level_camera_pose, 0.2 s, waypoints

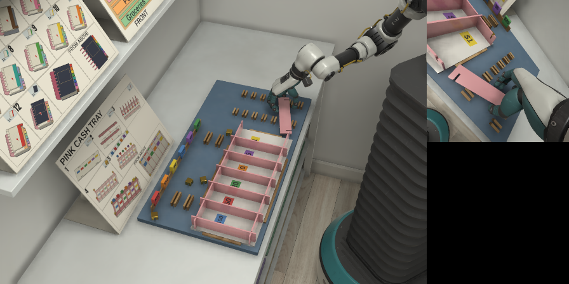R 232 1207 1407, 18 98 -1, -98 18 5, 48, tips 15 15 125, 23 78 125, 6 79 125, -10 40 66, -22 39 60. Base. Camera 1261, -2 70 71, 100 2 0
R558802602518598499402518505048t500500500i500500500m500500500r500500500l500500500 B500500500

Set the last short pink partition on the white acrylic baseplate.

R558803602518598499402518505048
